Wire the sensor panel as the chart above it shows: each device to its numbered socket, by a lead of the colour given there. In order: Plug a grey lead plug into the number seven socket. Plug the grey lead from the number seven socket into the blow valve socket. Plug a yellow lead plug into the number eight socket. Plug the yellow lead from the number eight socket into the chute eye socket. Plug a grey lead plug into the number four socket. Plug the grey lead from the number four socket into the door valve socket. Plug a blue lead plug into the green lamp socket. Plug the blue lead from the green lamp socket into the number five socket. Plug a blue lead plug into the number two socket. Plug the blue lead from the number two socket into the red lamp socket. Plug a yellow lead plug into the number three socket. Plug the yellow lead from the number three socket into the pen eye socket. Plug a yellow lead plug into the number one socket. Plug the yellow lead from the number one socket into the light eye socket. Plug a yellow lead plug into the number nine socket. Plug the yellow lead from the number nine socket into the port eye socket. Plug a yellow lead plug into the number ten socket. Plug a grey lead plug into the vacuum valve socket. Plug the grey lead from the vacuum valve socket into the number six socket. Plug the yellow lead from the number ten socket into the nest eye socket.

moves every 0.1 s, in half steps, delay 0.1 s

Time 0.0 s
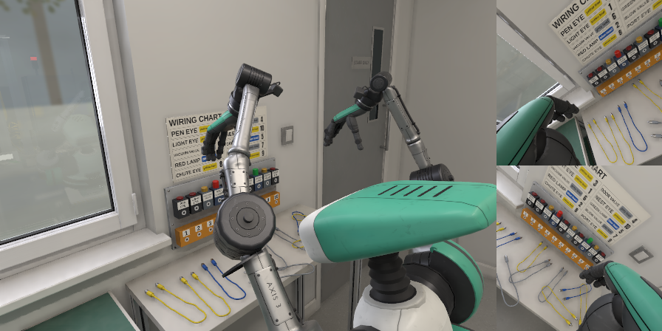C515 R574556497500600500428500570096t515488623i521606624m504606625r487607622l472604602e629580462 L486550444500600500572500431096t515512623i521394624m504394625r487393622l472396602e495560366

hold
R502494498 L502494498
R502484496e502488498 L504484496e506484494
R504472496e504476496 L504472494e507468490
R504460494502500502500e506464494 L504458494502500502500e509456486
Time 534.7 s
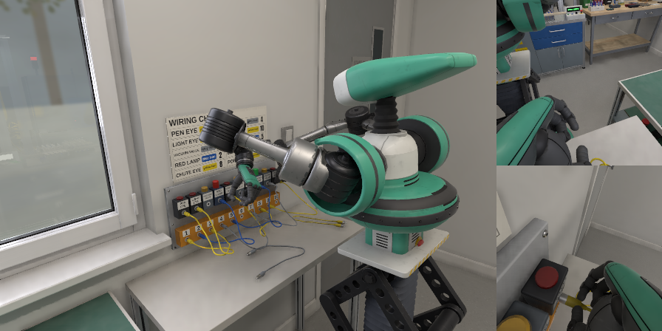C515 R531619590466592518576515563002t519534607i519557608m506545563r490543556l478542551e608546561 L485599481455585471435491575013t518473606i517433607m507457574r490460566l479461559e482531440

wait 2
Rt500507496i501493496
Rt500502499i500498499
Rt500499500i500501500
Rt500498500
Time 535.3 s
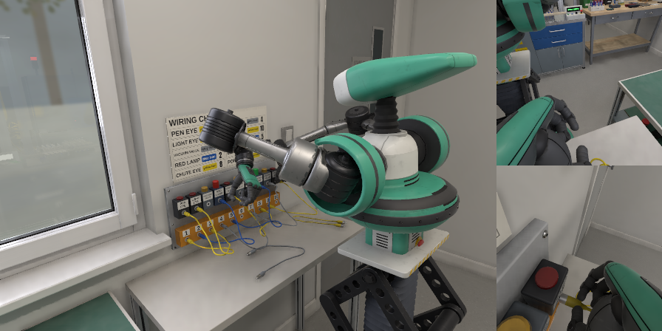C515 R531619590466592518576515563002t518534607i519557608m506545563r490543556l478542551e608546561 L485599481455585471435491575013t518473606i517433607m507457574r490460566l479461559e482531440

Rt500498500i500502500
Rt500497501i500503500
Rt500498500
Rt499500500i499503500m500499504r500498503l500498502
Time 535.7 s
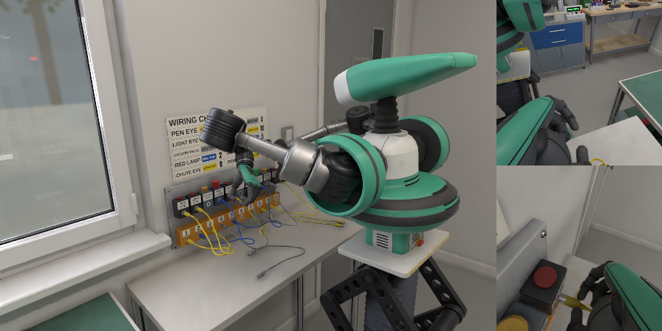C515 R531619590466592518576515563006t519532607i519559608m506545563r490543556l478542551e608546561 L485598481455585471435491575013t518473606i517433607m507457574r490460566l479461559e482531440

Rm500500506r500497504l501497503
Rm500500506r500498507l501498505
Rm500500506l500499503
Rm500499505r500500504l500500502
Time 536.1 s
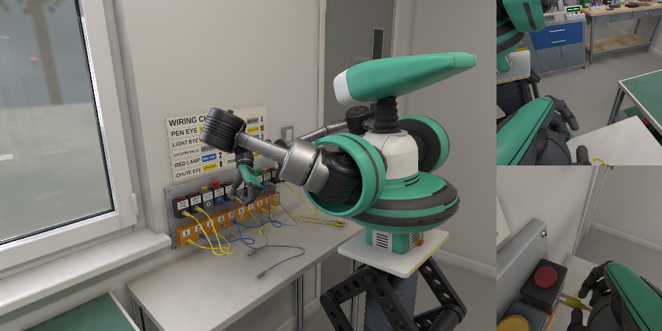C515 R531619590466592518576515563007t518531607i518562608m506545569r490540560l479539554e608546561 L485599481455585471435491575013t518473606i517433607m507457574r490460566l479461559e482531440

Rm500500502r500500502l500500502
Rm500500502r500500502
R498500502m500500501r500500502l500500502
R496500504l500500502
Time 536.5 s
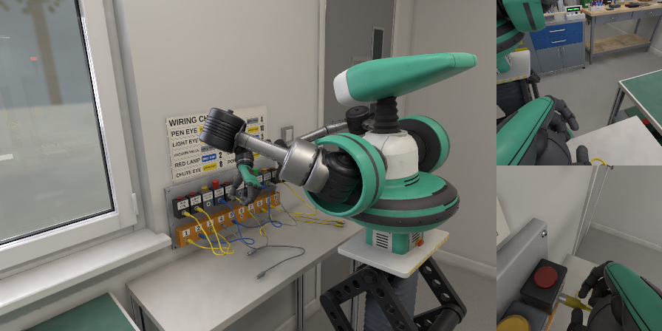C515 R531619590466592518576515563007t518531607i518562608m506544573r490540565l479539557e608546561 L485599481455585471435491575013t518473606i517433607m507457574r490460566l479461559e482531440

R496498504m500499501
R496498506
R496498506
R496500506
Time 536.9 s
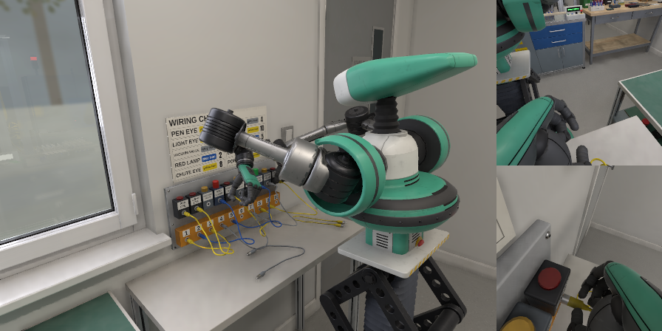C515 R530619591466592518576515563006t518531607i518562608m507543574r490540566l479539559e607546561 L485599481455585471435491575013t518473606i517433607m507457574r490460566l479461559e482531440

hold
hold
hold
Rt500505500i501494500
R500498500
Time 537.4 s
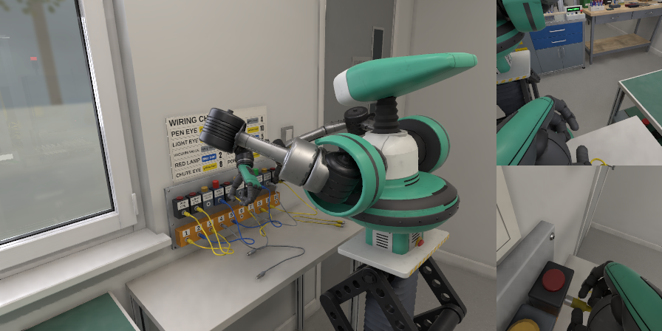C515 R530619592466592518576515563006t518531607i518562608m507543574r490540566l479539559e607547561 L485599481455585471435491575013t518473606i517433607m507457574r490460566l479461559e482531440

Ri501494500
Rt500499499i500499499
Rt500502497i500496497m500500499r500500499
Rt501506496i501492495m500500497r500500497l501500497
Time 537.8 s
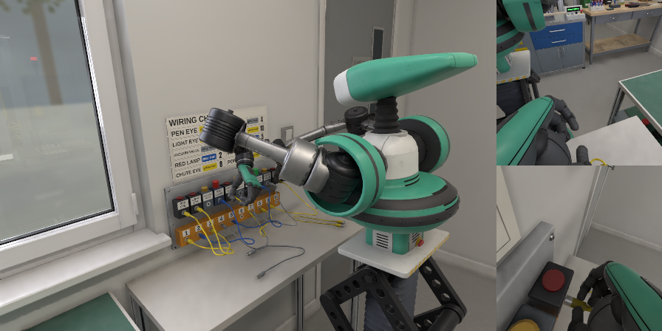C515 R530619592466592519576515563002t517534607i519558609m507543574r490540566l479539559e607546561 L485599481455585471435491575013t518473606i517433607m507457574r490460566l479461559e482531440

Rt501509496i502491495
Rm500500497r500500497
Rt501510496i502490495m500500497r500500497l501500498
Rt500506497i500492496m500500497l500500498
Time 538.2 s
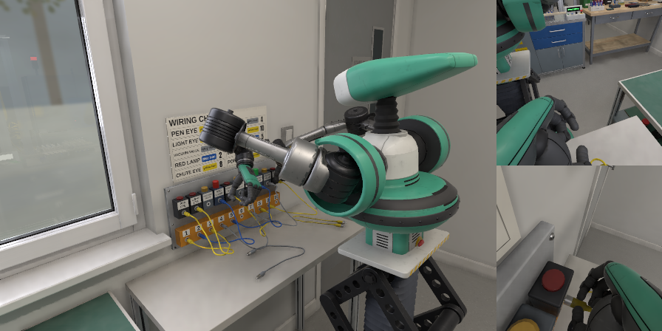C515 R530619592466592518576515563001t518534606i519558608m507543571r490540563l479539556e607546561 L485598481455585471435491575013t518473606i517433607m507457574r490460566l479461559e482531440

Rt500504498i500495497m500500497r500500497l500500498
Rm500500497r500500497l500500498
Rm500500497l500501498
Rm500500497r500501498
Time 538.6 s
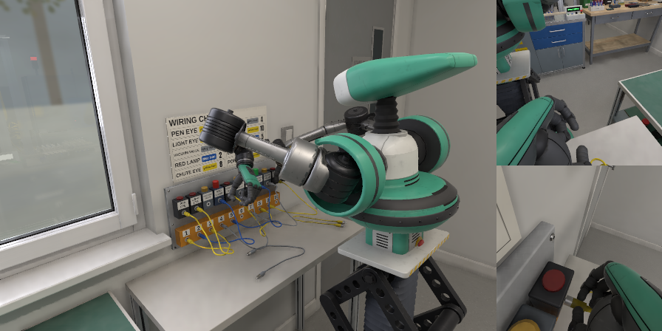C515 R530619592466592518576515563002t517534607i518558608m507543567r490540559l479539553e607546561 L485599481455585471435491575013t518473606i517433607m507457574r490460566l479461559e482531440

R502500498
hold
R504500496m500501499r499501499l500501499
R504500496
Ri501495497m500501499r500501499
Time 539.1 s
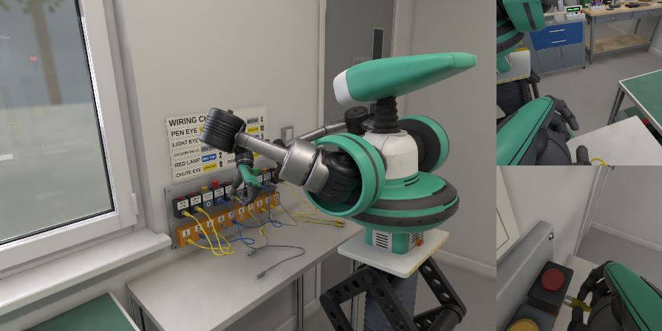C515 R530619591466592518576516563002t518534607i519557608m507544564r490541558l479541552e607546561 L485599481455585471435491575013t518473606i517433607m507457574r490460566l479461559e482531440

Rt500506497i501494497r500501499l500501499
Rt500507497i501493496
Rt500508496i501492496r500501499
Rt500509496i502491495
R504500494t500510495i502490494m500501499
hold
R506500494
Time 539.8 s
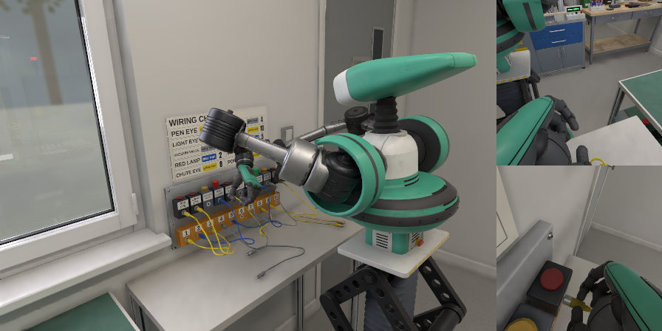C515 R530619591466592519576515563002t519534607i519557608m507545563r490543556l478542551e607546561 L485599481455585471435491575013t518473606i517433607m507457574r490460566l479461559e482531440

R506500492
hold
hold
hold
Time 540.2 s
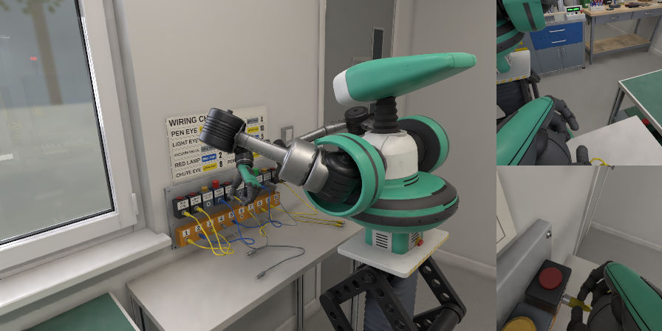C515 R530619591466592519576515563002t519534607i518557608m507546563r490543556l478542551e608546561 L485599482455585471435491575013t518473606i517433607m507457574r490460566l479461559e482531440

hold
hold
hold
R506498494
R506498492
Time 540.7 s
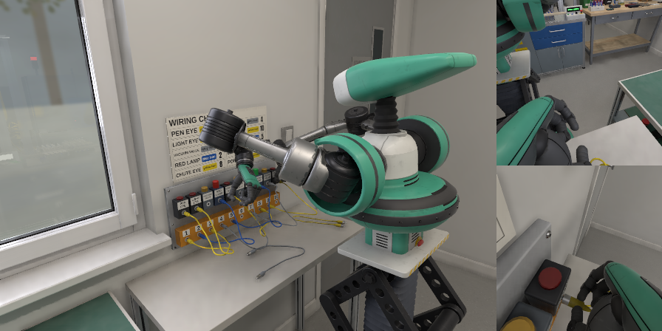C515 R530619591466592518576515563002t519534607i518557608m507546563r490543556l478542551e608546561 L485599482455585471435491575013t518473606i517433607m507457574r490460566l479461559e482531440

R506500492
R506500492
hold
hold
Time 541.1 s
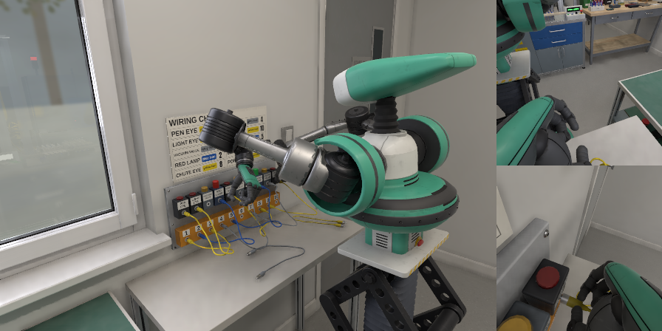C515 R531619590466592518576515563002t519534607i518557608m507546563r490543556l478542551e608546561 L485599482455585471435491575013t518473606i517433607m507457574r490460566l479461559e482531440

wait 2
R502498496
R500498498
hold
R498500500
R498500502
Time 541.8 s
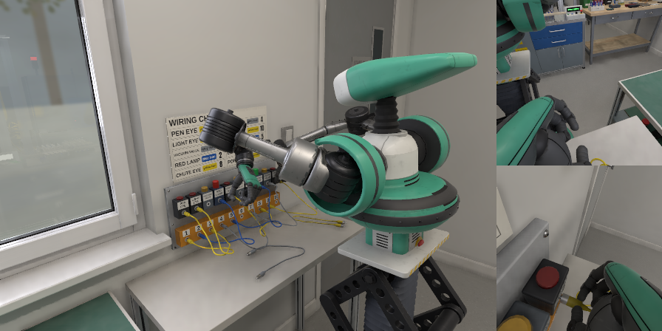C515 R531619590466592518576515563002t519534607i518557608m507546563r490543556l478542551e608546561 L485599481455585471435491575013t518473606i517433607m507457574r490460566l479461559e482531440

hold
R498498504
R496498504
hold
R494498504
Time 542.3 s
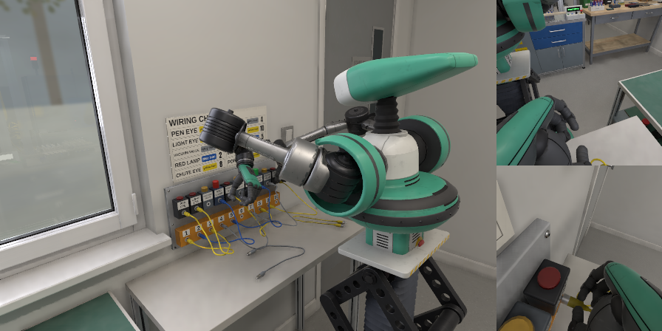C515 R530619591466592518576515563002t517534606i518557608m507546563r490543556l478542551e607546561 L486598481455585471435491575013t518473606i517433607m507457574r490460566l479461559e482531440

hold
R494500506
R496500506
hold
